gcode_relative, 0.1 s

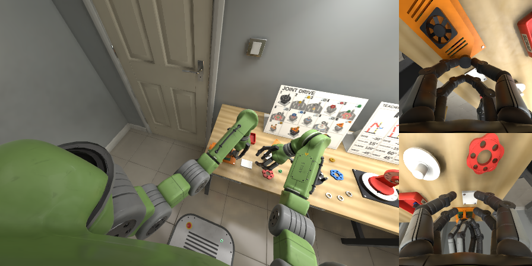R 517 -161 61, -1 46 -89, -100 -3 0, 31, tips 19 -24 147, 18 24 146, -18 23 146, -18 -23 147. L 509 -40 60, -5 -7 -100, 80 -60 0, 18, tips 19 16 146, 18 -18 146, -18 -5 145, -18 4 146. Base. Camera 105 24 699, 58 22 -79, 35 -94 0

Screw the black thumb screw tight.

T1 G91 G1 X-0.3 Y-0.1 Z0.2 A0.0 B0.0 C0.0 S31.3
T2 G91 G1 X-1.1 Y1.5 Z0.1 A-0.2 B0.0 C-5.0 S2.7
